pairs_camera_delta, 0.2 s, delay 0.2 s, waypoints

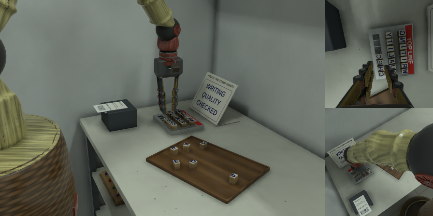R 23 -6 1209, 1 93 37, 95 -13 29, 28. Base. Camera 531, 0 -93 -37

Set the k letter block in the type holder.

position x=+30 y=+20 z=-78 rotation rx=+0.2 ry=+16.7 rz=+6.7 | base forward=+1 left=+1 turn_left=+0.0
